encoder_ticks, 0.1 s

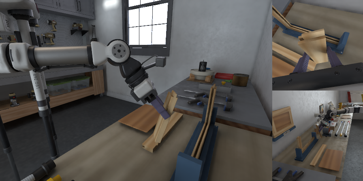R joints -9 90 -88 66 -104 55 20, 794 546 1001, 33 53 -78, 85 -52 0, 49. Torso joints 684. Base. Camera 1089 276 1188, -83 48 -30, 50 87 0
1947,3068,1049,2795,868,2674,2274,49,684,0,0,2048

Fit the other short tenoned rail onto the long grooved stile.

1925,3073,1025,2790,704,2651,2517,39,682,0,0,2048
